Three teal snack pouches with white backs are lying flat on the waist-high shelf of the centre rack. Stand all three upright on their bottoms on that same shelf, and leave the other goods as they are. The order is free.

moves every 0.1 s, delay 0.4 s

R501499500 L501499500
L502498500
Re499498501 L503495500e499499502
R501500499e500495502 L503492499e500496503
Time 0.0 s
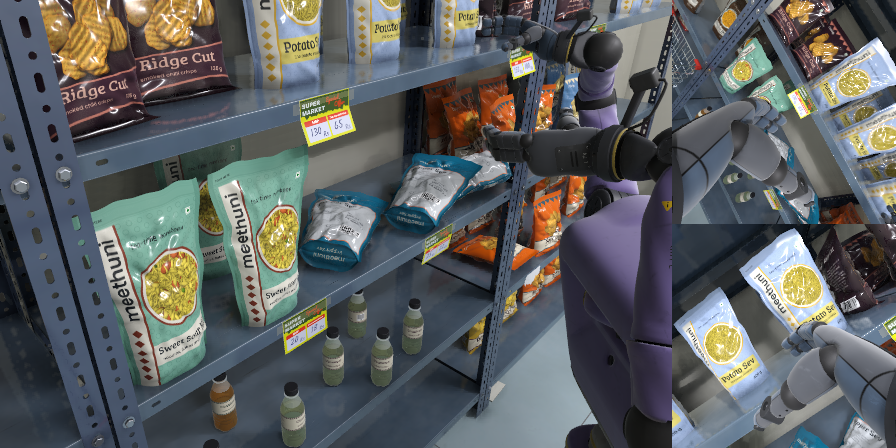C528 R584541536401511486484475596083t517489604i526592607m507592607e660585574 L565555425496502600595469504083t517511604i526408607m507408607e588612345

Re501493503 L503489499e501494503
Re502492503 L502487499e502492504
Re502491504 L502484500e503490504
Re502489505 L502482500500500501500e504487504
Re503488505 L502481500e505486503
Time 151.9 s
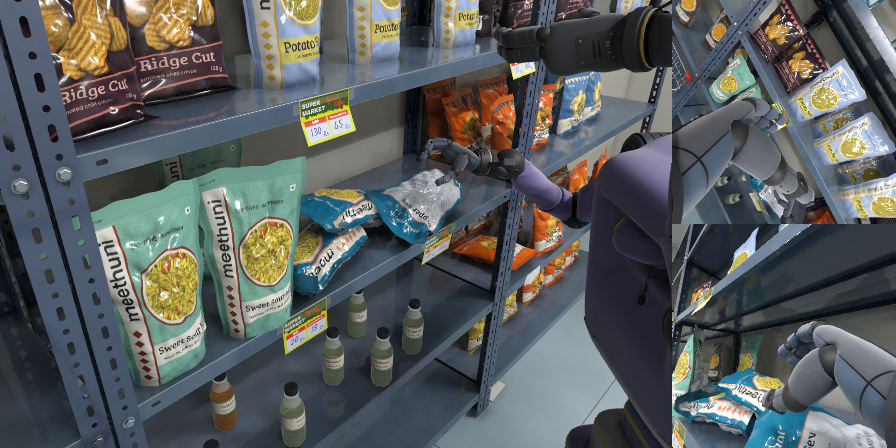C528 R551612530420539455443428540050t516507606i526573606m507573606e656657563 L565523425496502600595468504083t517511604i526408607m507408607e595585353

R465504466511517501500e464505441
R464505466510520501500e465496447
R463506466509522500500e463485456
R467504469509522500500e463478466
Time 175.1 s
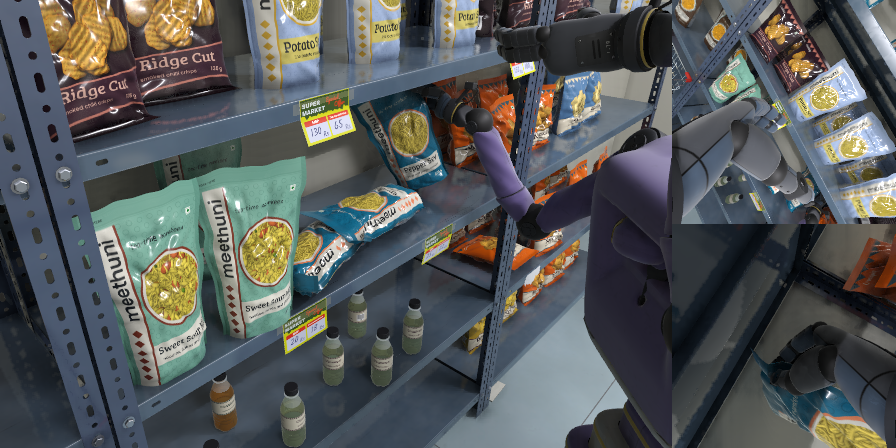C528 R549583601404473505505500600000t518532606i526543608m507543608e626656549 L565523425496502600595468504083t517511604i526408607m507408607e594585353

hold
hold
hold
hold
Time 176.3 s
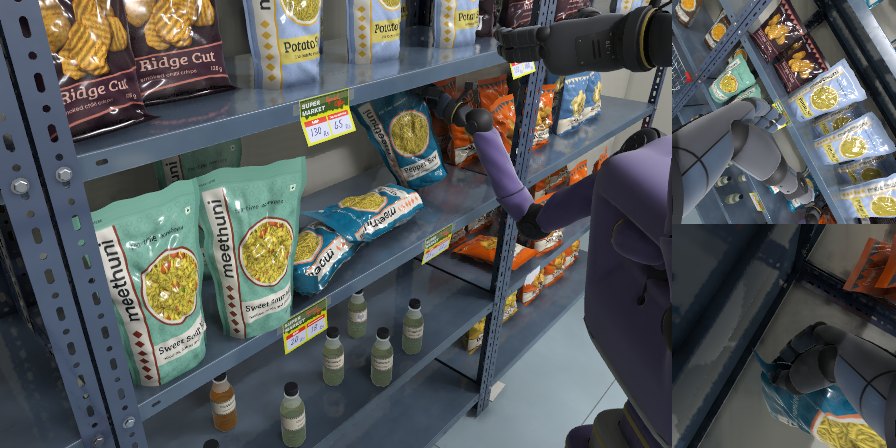C528 R549583601404473505505500600000t518532606i526543608m507543608e626656549 L565523425496502600595468504083t517511604i526408607m507408607e594585353

hold
hold
hold
hold
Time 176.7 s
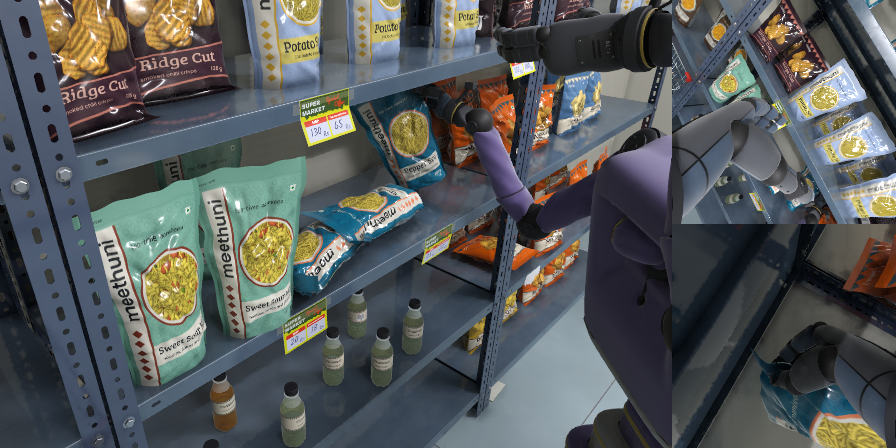C528 R549583601404473505505500600000t518532606i526543608m507543608e626656549 L565523425496502600595468504083t517511604i526408607m507408607e594585353

hold
hold
hold
hold
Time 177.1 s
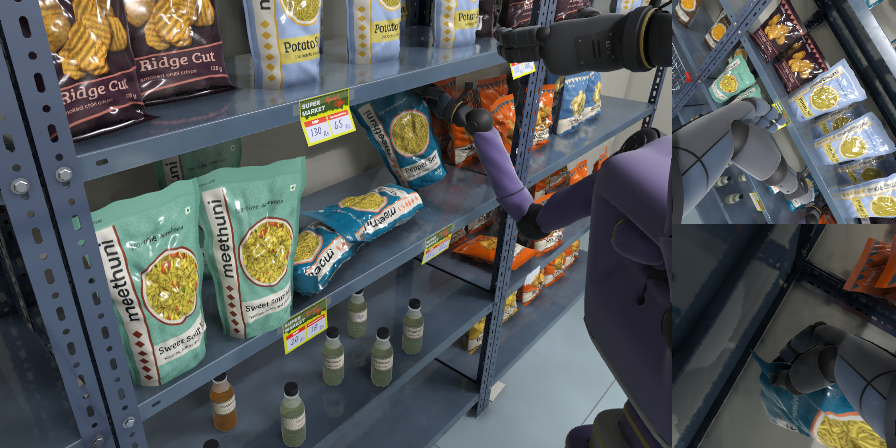C528 R549583601404473505505500600000t518532606i526543608m507543608e626656549 L565523425496502600595468504083t517511604i526408607m507408607e594585353

hold
hold
hold
hold
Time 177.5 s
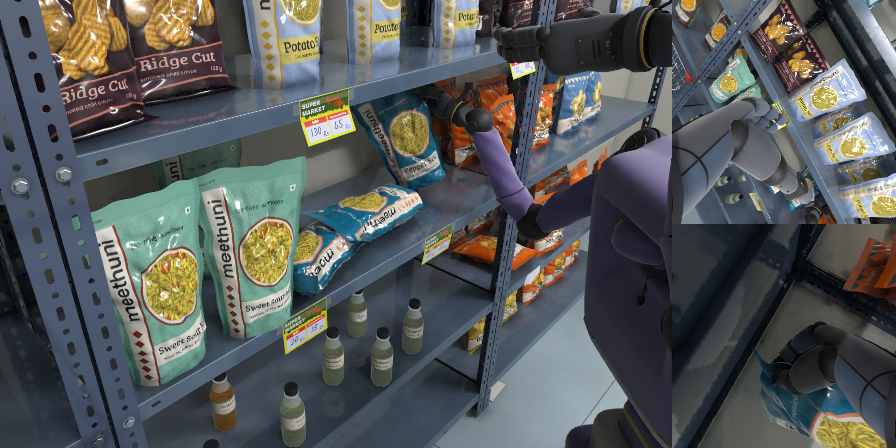C528 R549583601404473505505500600000t518532606i526543608m507543608e626656549 L565523425496502600595468504083t517511604i526408607m507408607e594585353

R501502499
R501507499
R501509499
R502506499
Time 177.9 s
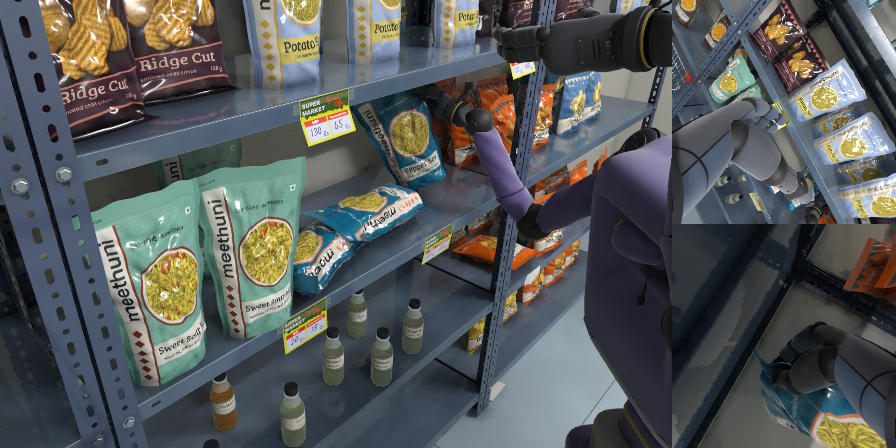C528 R549583601404473505505500600000t518532606i526543608m507543608e626656549 L565523425496502600595468504083t517511604i526408607m507408607e594585353

R504503499
R507500498500500501500
R512499498
R516500498500500501500
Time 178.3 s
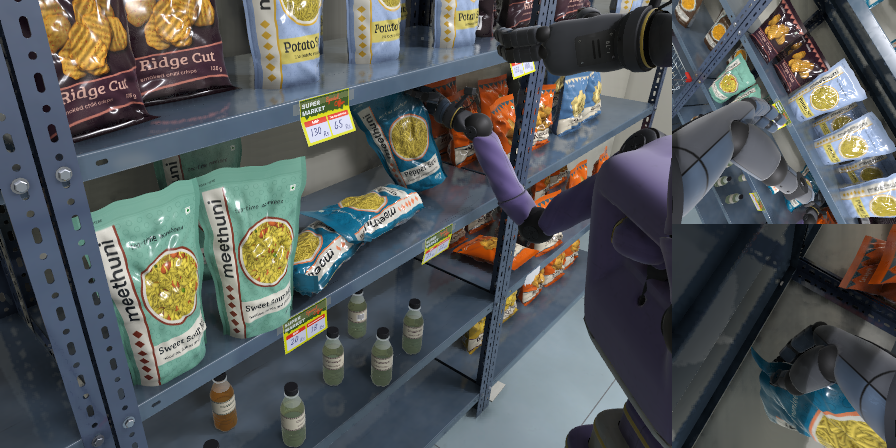C528 R549587601404473505505500600000t518532606i526543608m507543608e627657547 L565523425496502600595468504083t517511604i526408607m507408607e594585353

R520500498501500502500
R523502497501500503500e518509500
R525504497e520510499
R525506498500500502500e520510497
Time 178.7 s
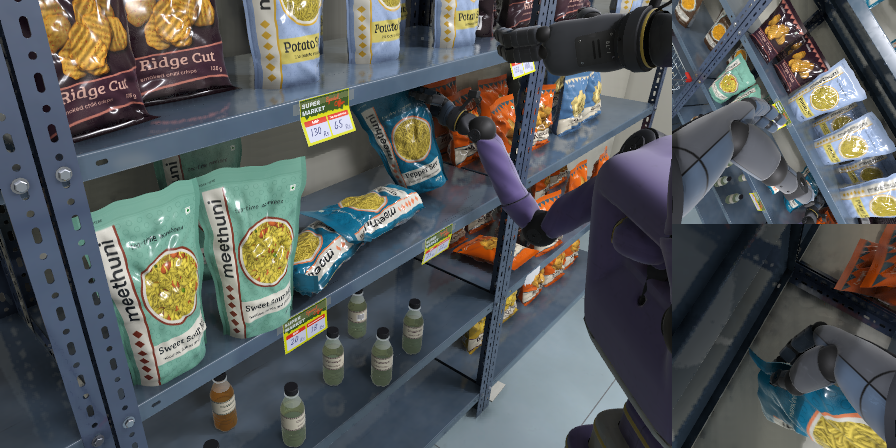C528 R553588600404472505505500600000t518532606i526543608m507543608e629659547 L565523425496502600595468504083t517511604i526408607m507408607e594585353

R523507498500500502500e519511495
R522507498501499502500
R520507498501499502500i500477485
R517507498500500502500t502525488m500483491
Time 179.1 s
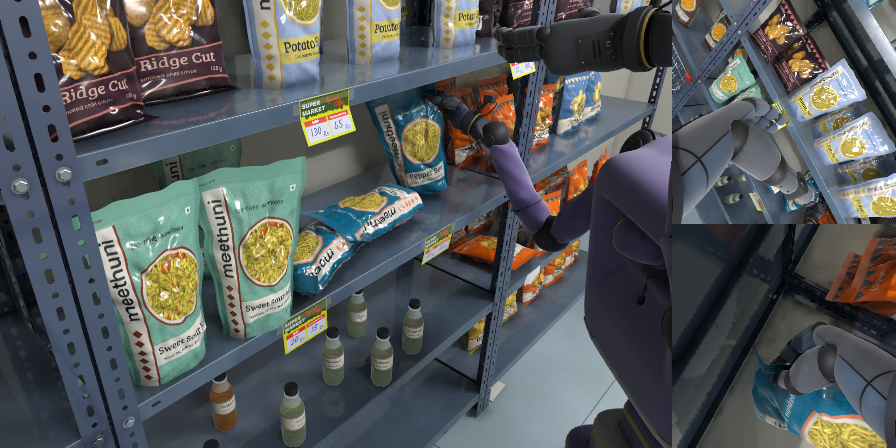C528 R563590599405469505506499600000t518533606i526544609m507544609e637663546 L565523425496502600595468504083t517511604i526408607m507408607e595585353

R512505499t502524488
R508503499500500501500
Rt503522489
hold
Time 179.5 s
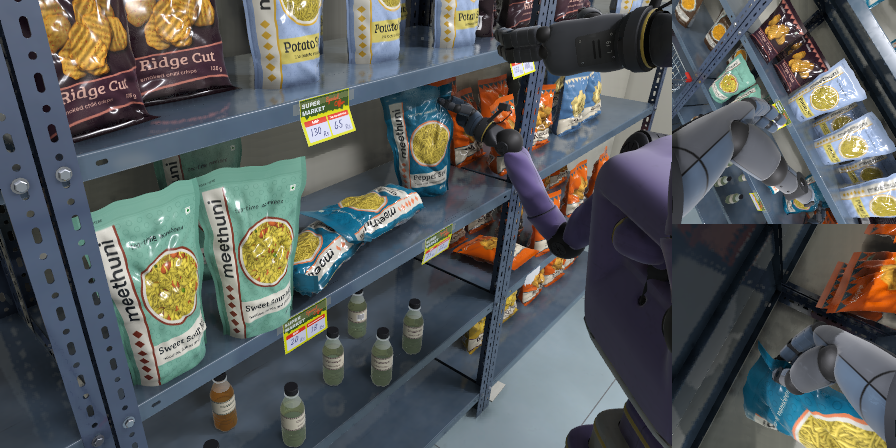C528 R572593599406466504505498600000t518537604i526547610m507547610e646667545 L565523425496502600595468504083t517511604i526408607m507408607e594585353

hold
R502499499
hold
hold
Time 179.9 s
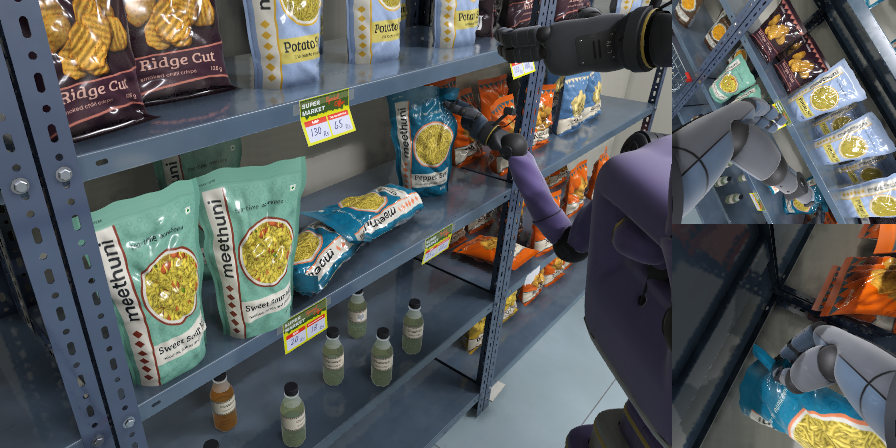C528 R574595598407464504505498600000t518538604i526548610m507548610e650669543 L565523425496502600595468504083t517511604i526408607m507408607e594585353

Rt501523488
hold
Ri500479486
R501498500
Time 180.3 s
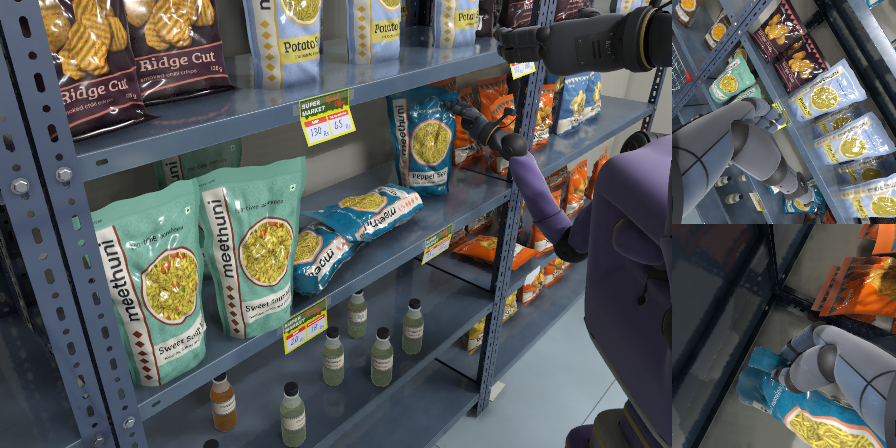C528 R574595598407465504505498600000t520538605i526546609m507546609e650669543 L565523425496502600595468504083t517511604i526408607m507408607e594585353

hold
hold
hold
hold
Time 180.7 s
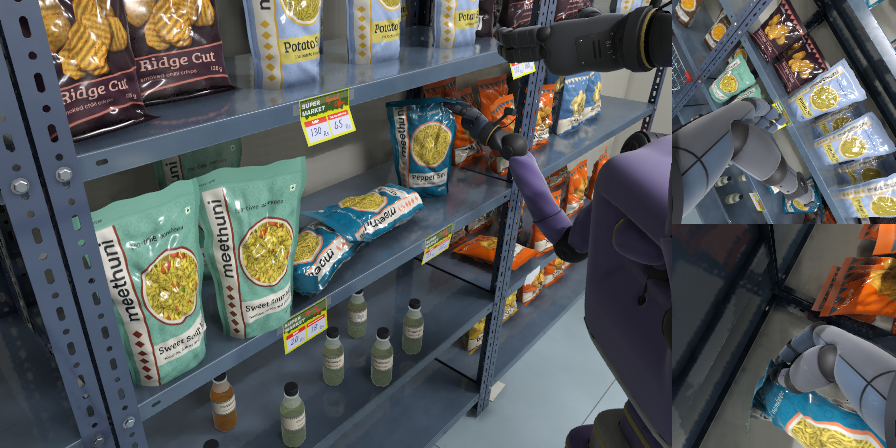C528 R574595598407464504505498600000t519535606i526544609m507544609e650669543 L565523425496502600595468504083t517511604i526408607m507408607e594585353

hold
hold
hold
hold
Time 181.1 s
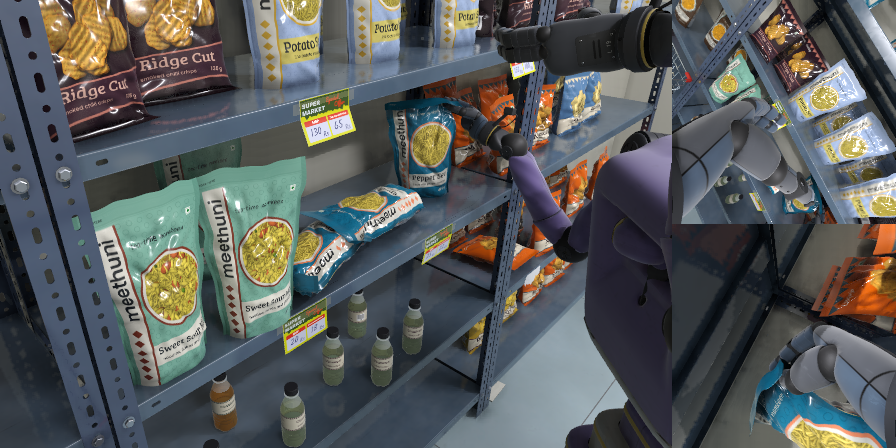C528 R574595599407464504505498600000t517536605i526544609m507544609e650669543 L565523425496502600595468504083t517511604i526408607m507408607e594585353

hold
hold
Rm500488493
hold
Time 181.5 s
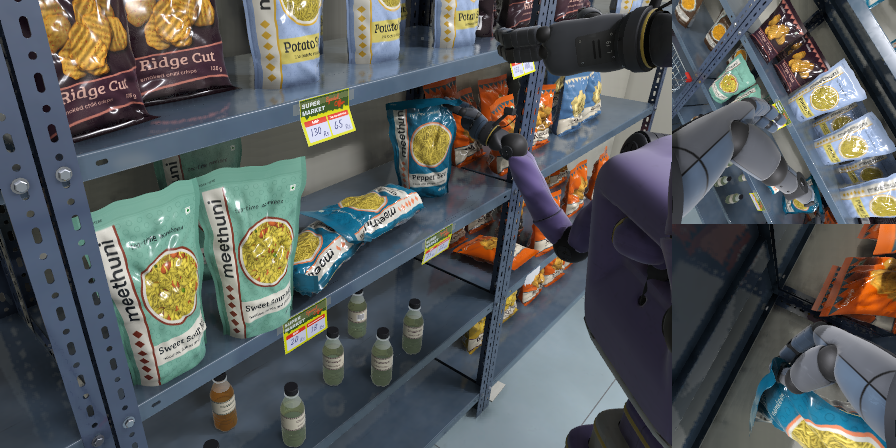C528 R574595599407464504505498600000t518539604i526543608m507543608e650669543 L565523425496502600595468504083t517511604i526408607m507408607e594585353

hold
Ri500482488
hold
hold
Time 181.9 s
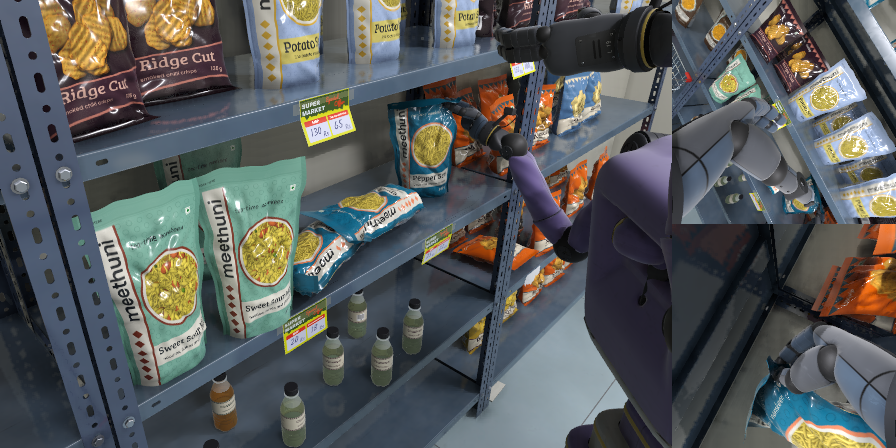C528 R574595599407464504505498600000t518537605i526541607m507541607e650669543 L565523425496502600595468504083t517511604i526408607m507408607e594585353

hold
hold
hold
hold
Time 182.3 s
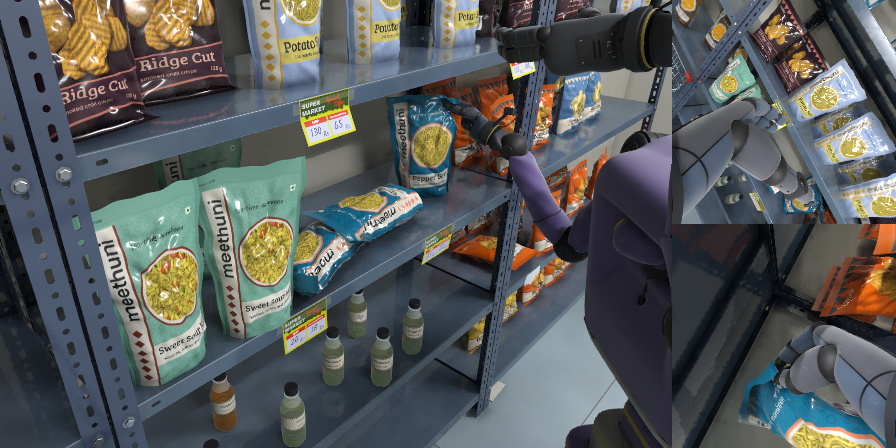C528 R574595598407464504505498600000t518536605i526540606m507540606e650669543 L565523425496502600595468504083t517511604i526408607m507408607e594585353

hold
hold
hold
hold
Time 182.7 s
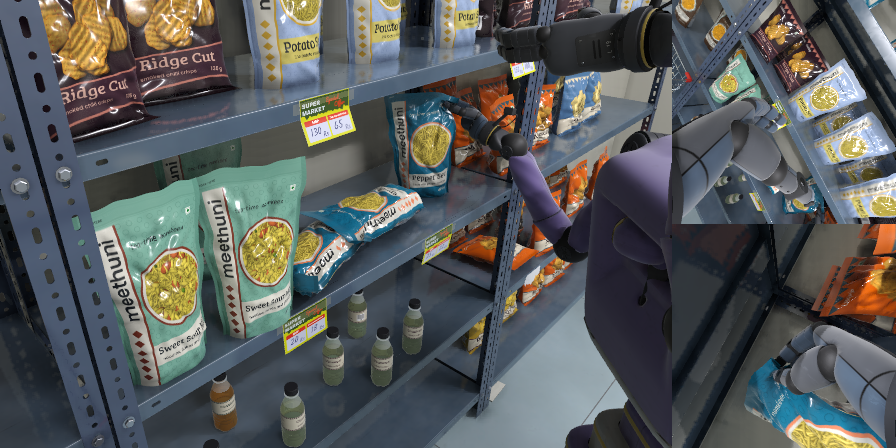C528 R574595599407464504505498600000t516537604i526544609m507544609e650669543 L565523425496502600595468504083t517511604i526408607m507408607e594585353

hold
hold
hold
hold
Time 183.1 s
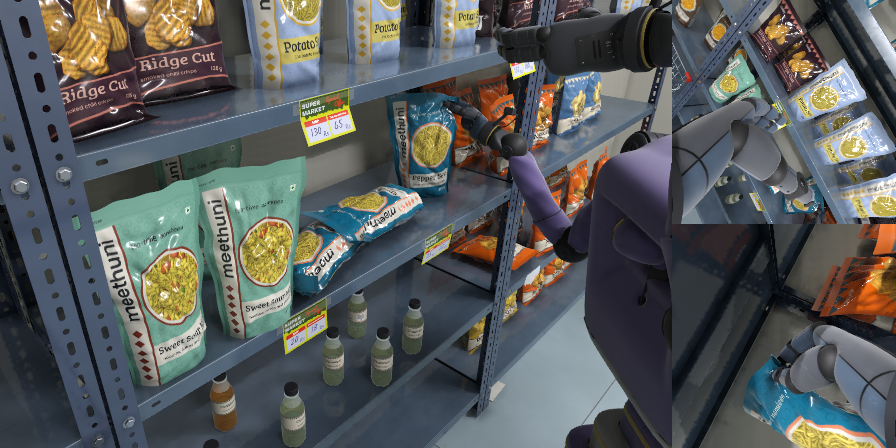C528 R574595599407464504505498600000t518537605i526541607m507541607e650669543 L565523425496502600595468504083t517511604i526408607m507408607e594585353

hold
hold
Rt502529486
hold
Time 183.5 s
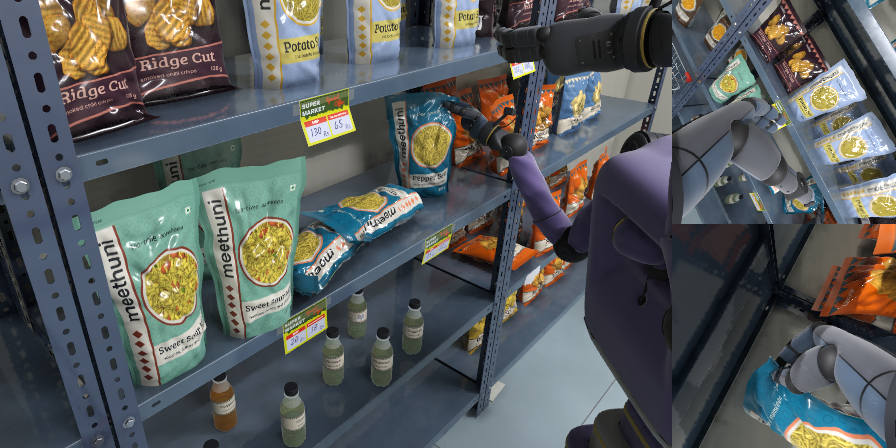C528 R574595599407464504505498600000t517537605i526541607m507541607e650669543 L565523425496502600595468504083t517511604i526408607m507408607e594585353

hold
hold
R502498503500500498500
R502497506500500496500
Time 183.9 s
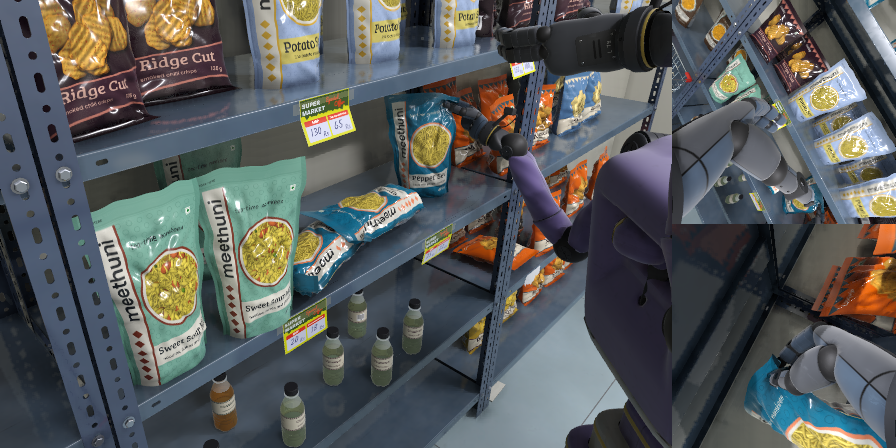C528 R574595598407464504505498600000t518531607i526540606m507540606e650669543 L565523425496502600595468504083t517511604i526408607m507408607e594585353

R502496507499500495500
R502495506499500494500
R502494504499500493500
R502493502499500493500
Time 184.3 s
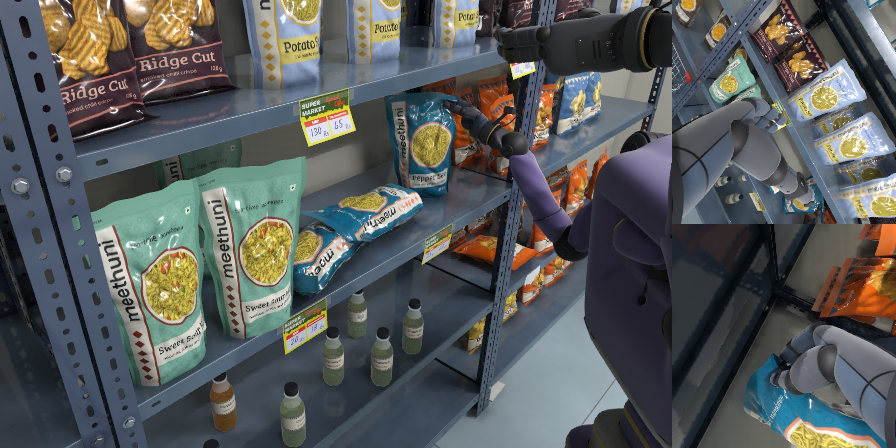C528 R575595599406466504505498600000t517532606i526541607m507541607e650669544 L565523425496502600595468504083t517511604i526408607m507408607e594585353

hold
hold
Rt502525487i500477485
hold
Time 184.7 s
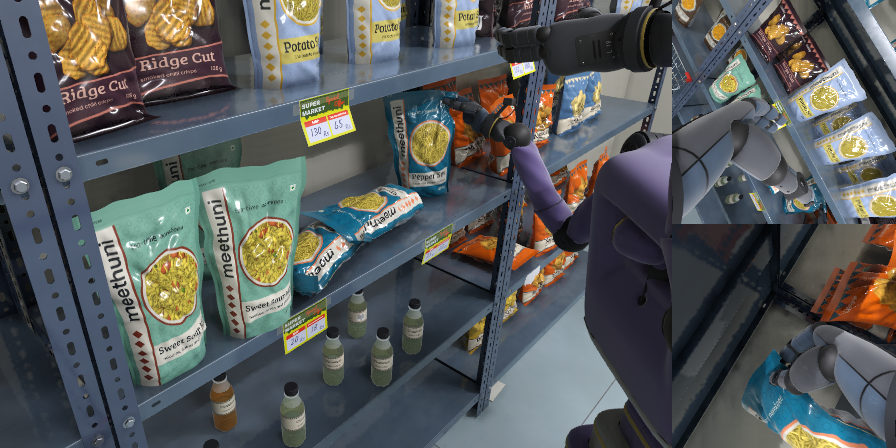C528 R575593602403475504505500600000t519533606i526543608m507543608e652666550 L565523425496502600595468504083t517511604i526408607m507408607e594585353

hold
hold
hold
hold
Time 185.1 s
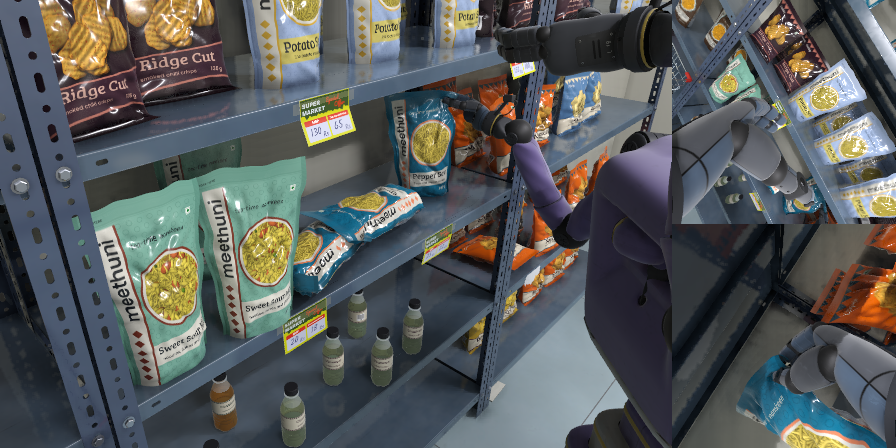C528 R575593602403478505505500600000t516537605i526544609m507544609e652664552 L565523425496502600595468504083t517511604i526408607m507408607e594585353

Ri500478486m500486492
R502497499500500499500t502520491i500484490m500490494
R502496499t499501498i500501496m500507499
R502496500500501499500t498482501i500520499m500519499
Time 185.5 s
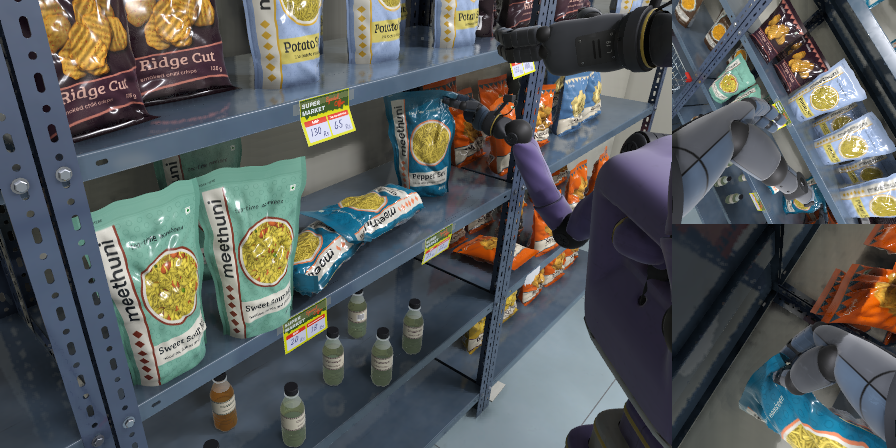C528 R575593602403477505505500600000t517536605i526544609m507544609e652665552 L565523425496502600595468504083t517511604i526408607m507408607e594585353

R501497500t499479500i500526499m500523499
R501498499500500499500t500473500i500524499m500520499
R501498499i500512499m500513499
Rt500493499m500505499
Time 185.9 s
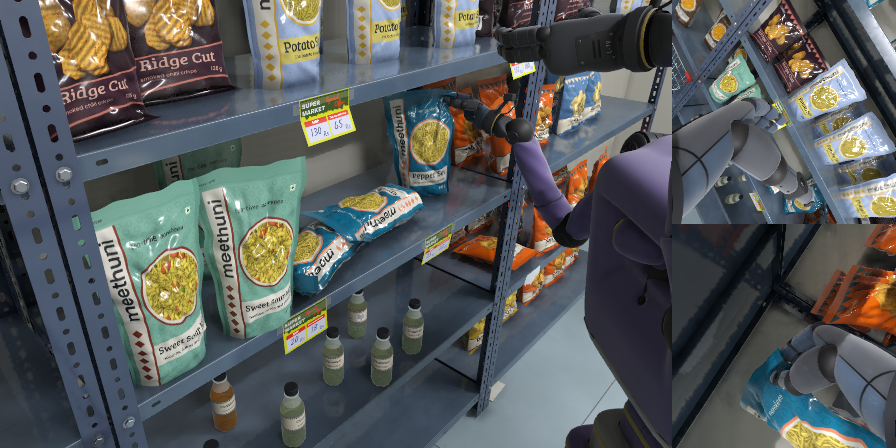C528 R575592602402479505505500600000t517533605i526546607m507546607e652664553 L565523425496502600595468504083t517511604i526408607m507408607e594585353

R501497500500500499500i500501500m500501500
R501496500t500502500
R501496499499500498500t500502500
R501496499499500498500
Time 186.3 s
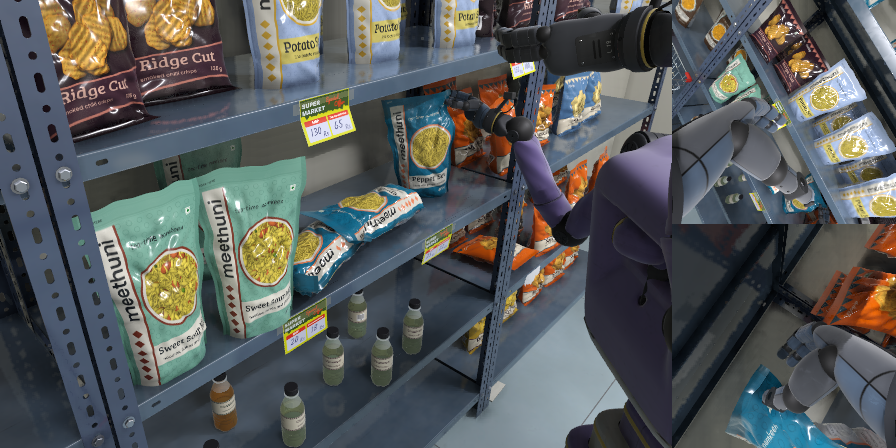C528 R575592602402480505505500600047t517508605i526570607m507570607e651664554 L565523425496502600595468504083t517511604i526408607m507408607e594585353

R502495499500500498500
R502495500500500498500
R502496500500500498500e501495507
R501496499500500498500e501495506
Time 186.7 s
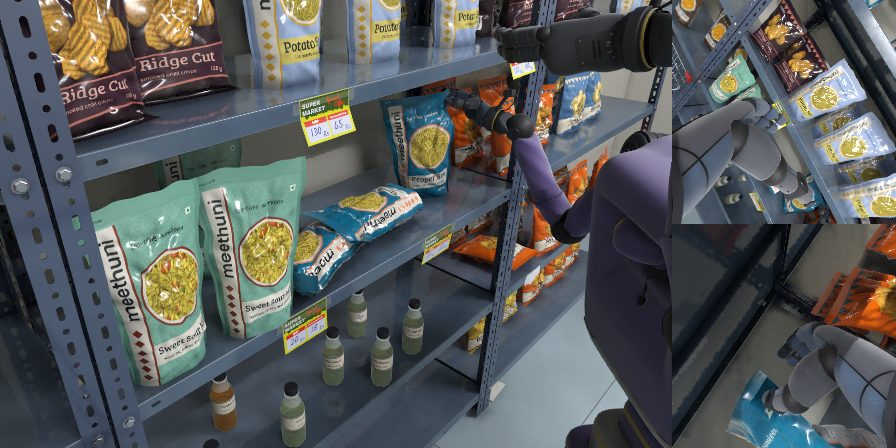C528 R575591602402482505505500600046t517509605i526571607m507571607e651663555 L565523425496502600595468504083t517511604i526408607m507408607e594585353

R501497499e500497504
hold
hold
hold
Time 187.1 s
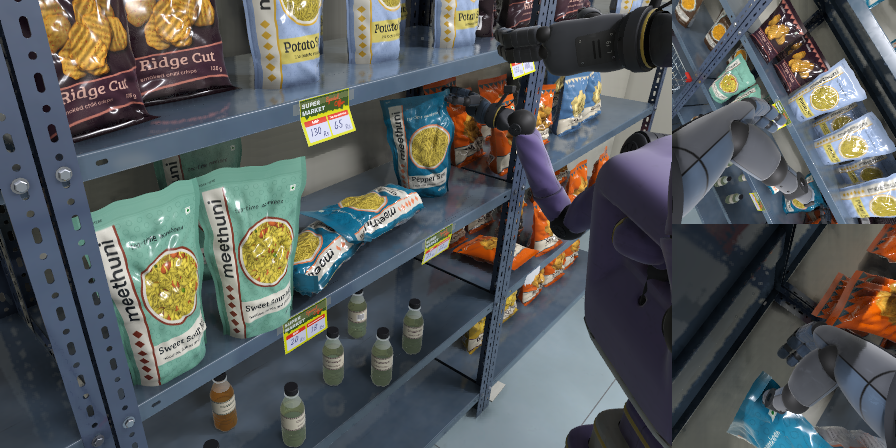C528 R575590602401485505505500600046t517509605i526571607m507571607e651661557 L565523425496502600595468504083t517511604i526408607m507408607e594585353

hold
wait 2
R501499500
hold
hold
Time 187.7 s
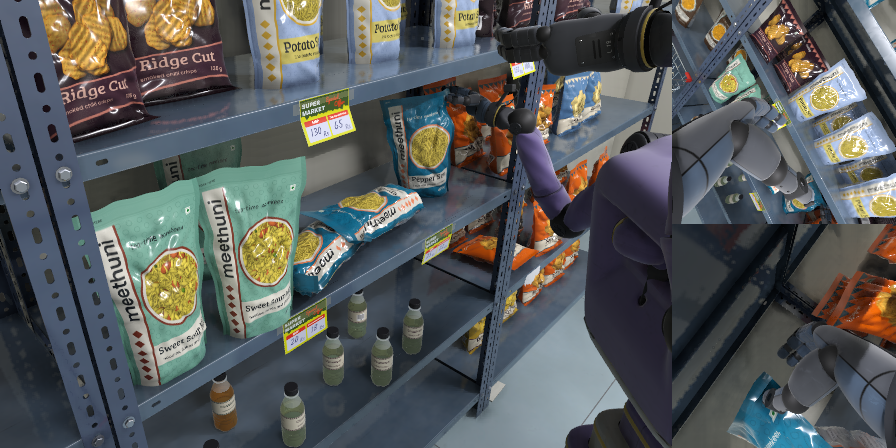C528 R575589602401486505505500600046t517509605i526571607m507571607e652660558 L565523425496502600595468504083t517511604i526408607m507408607e594585353

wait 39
R501499498t500506500i500495500m500495500
R500499497
R499499497i500495500m500495500
R500499497t500504500i500495500m500495500
R500500497t500504500i500495500m500495500
R500500497i500495500m500495500
R499499497t500504500i500495500m500495500
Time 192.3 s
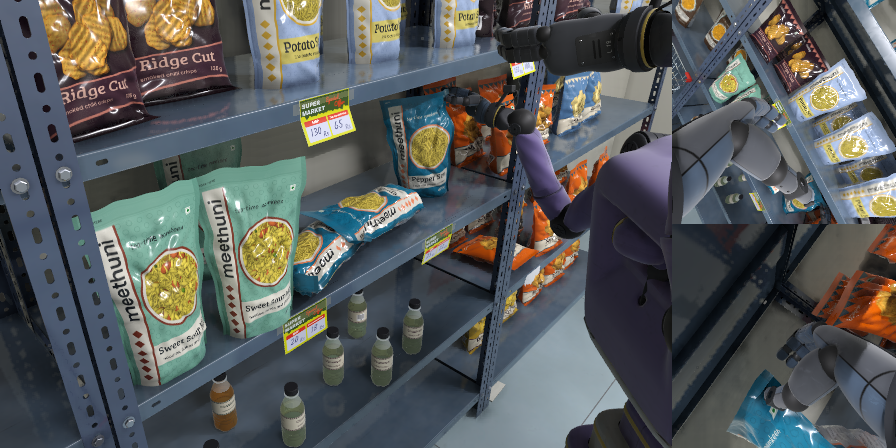C528 R575590602401486505505500600038t517513605i526567607m507567607e651660558 L565523425496502600595468504083t517511604i526408607m507408607e594585353

R499499497i500495500m500495500
R500500497t500504500i500495500m500495500
R500500497i500495500m500495500
R500500497t500504500i500495500m500495500
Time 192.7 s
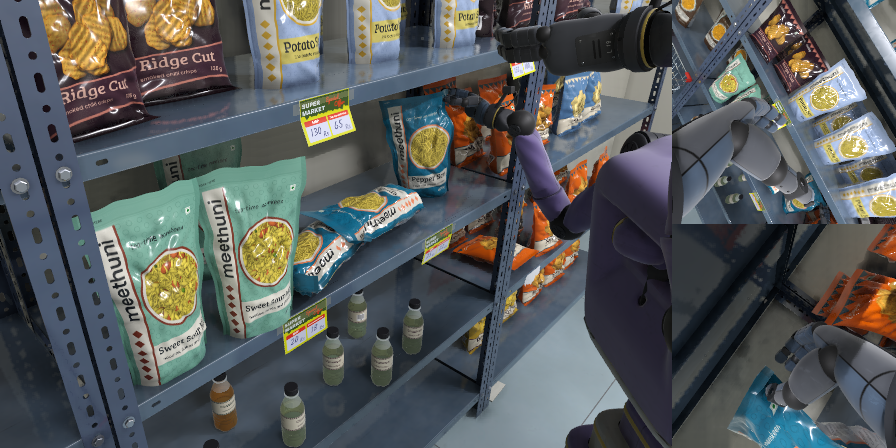C528 R574590601401486505505500600028t517517605i526561607m507561607e651661557 L565523425496502600595468504083t517511604i526408607m507408607e594585353

R500499497t499504500i500495500m500495500
R500499497t499504500i500495500m500495500
R500500498t500504500i500495500m500495500
R500499498t500504500i500495500m500495500
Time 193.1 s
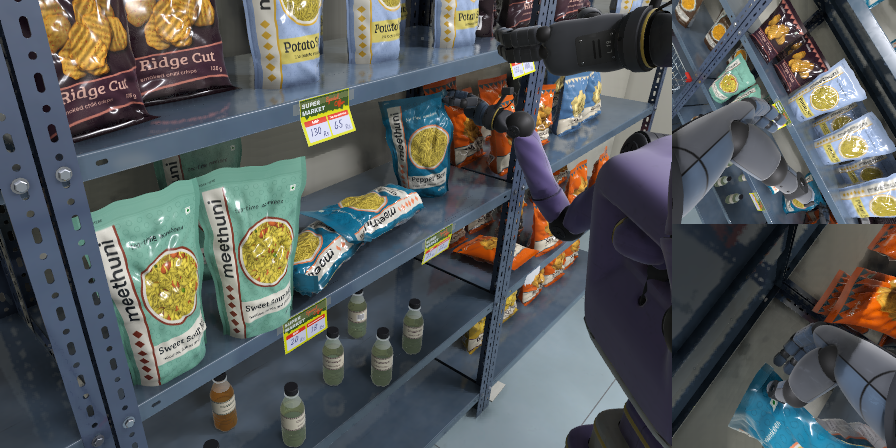C528 R573591600401486505505500600019t517520605i526555607m507555607e650661557 L565523425496502600595468504083t517511604i526408607m507408607e594585353

Rt500504500i500495500m500495500
Rt500504500i500495500m500495500
Rt500505500i500495500m500495500
Rt500505500i500495500m500495500
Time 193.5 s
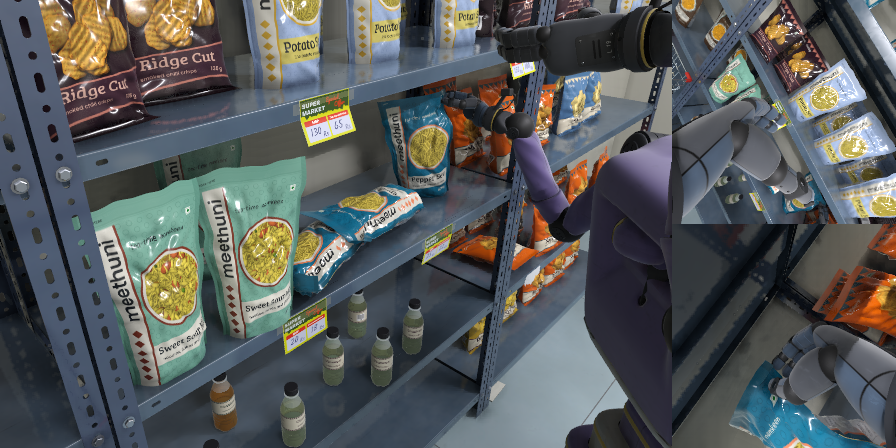C528 R573591599401486505505500600009t517525605i526549607m507549607e650662556 L565523425496502600595468504083t517511604i526408607m507408607e594585353

Rt500505500i500496500m500496500
Rt500506500
Rt500503499
Rt501514496i500490495m500494497
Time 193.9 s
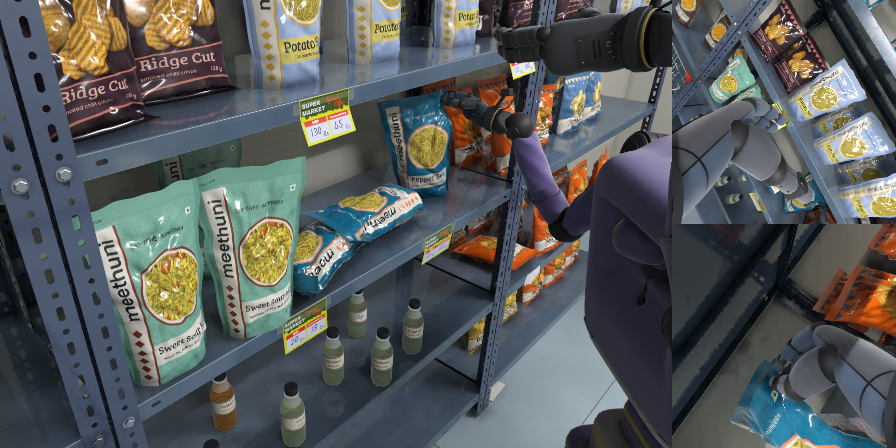C528 R572591599401486505505500600000t517528606i526544607m507544607e650662556 L565523425496502600595468504083t517511604i526408607m507408607e594585353

Rt502524490i500484490m500490494
Rt503531486i500480487m500487493
Rm500488493
hold
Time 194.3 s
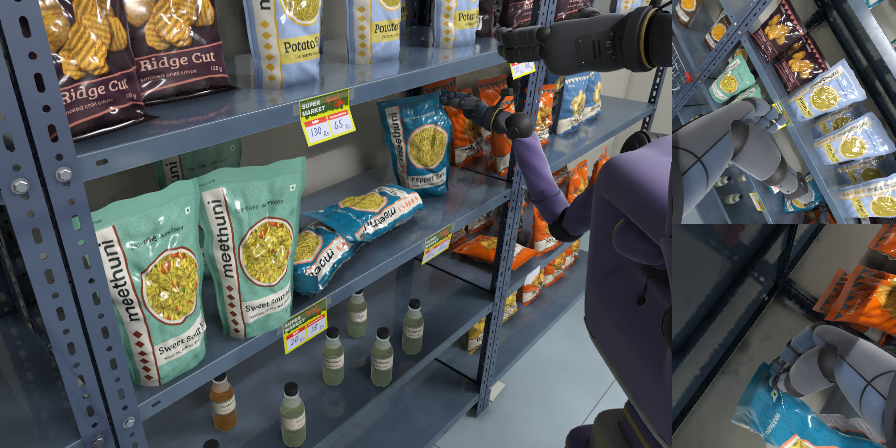C528 R572591599401486505505500600000t517529607i526543608m507543608e650662556 L565523425496502600595468504083t517511604i526408607m507408607e594585353

hold
Rt502529486
hold
hold
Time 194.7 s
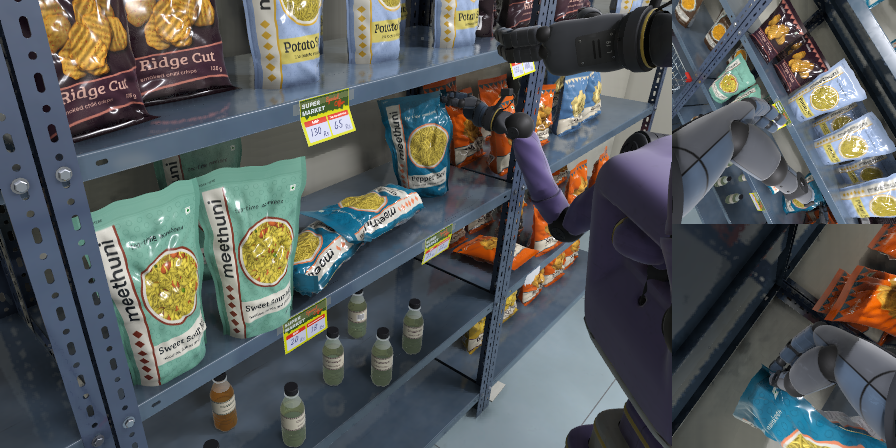C528 R572591599401486505505500600000t519531606i526542607m507542607e650662556 L565523425496502600595468504083t517511604i526408607m507408607e594585353

hold
hold
hold
hold
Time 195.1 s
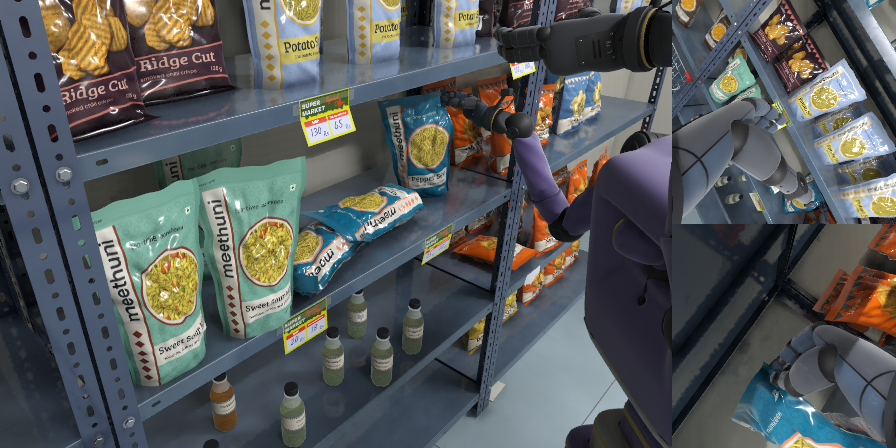C528 R572591599401486505505500600000t518532605i526543608m507543608e650662556 L565523425496502600595468504083t517511604i526408607m507408607e594585353

Ri500478486m500486492
hold
hold
hold
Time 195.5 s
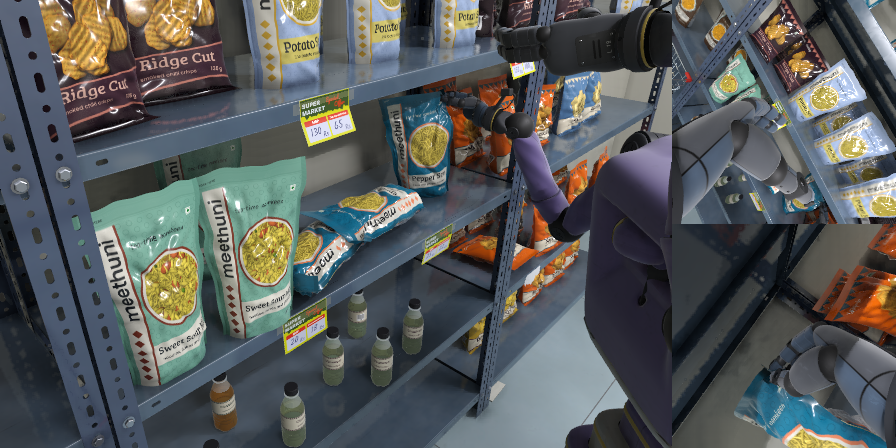C528 R572591599401486505505500600000t520533605i526544609m507544609e650662556 L565523425496502600595468504083t517511604i526408607m507408607e594585353

Rt501525488
Ri500477485
hold
hold
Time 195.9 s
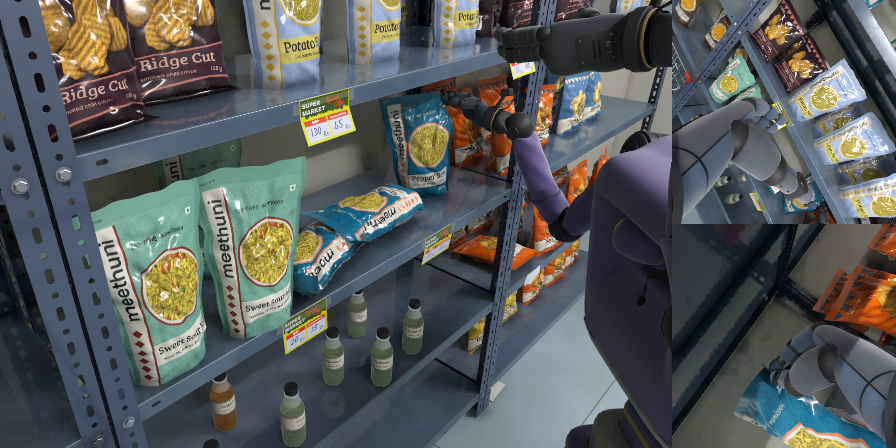C528 R572591599401486505505500600000t519534605i526545609m507545609e650662556 L565523425496502600595468504083t517511604i526408607m507408607e594585353

hold
hold
hold
hold
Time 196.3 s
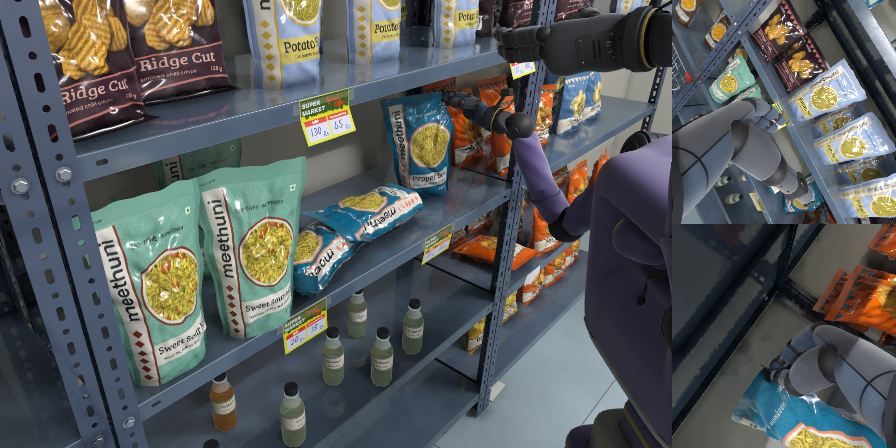C528 R572591599401486505505500600000t520535605i526545609m507545609e650662556 L565523425496502600595468504083t517511604i526408607m507408607e594585353

hold
hold
hold
hold
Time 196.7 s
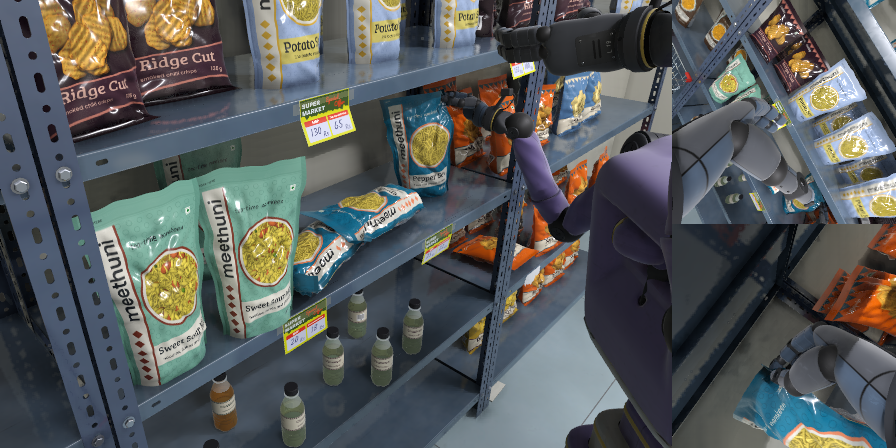C528 R572591599401486505505500600000t520535605i526545609m507545609e650662556 L565523425496502600595468504083t517511604i526408607m507408607e594585353

hold
hold
hold
Rm500483491
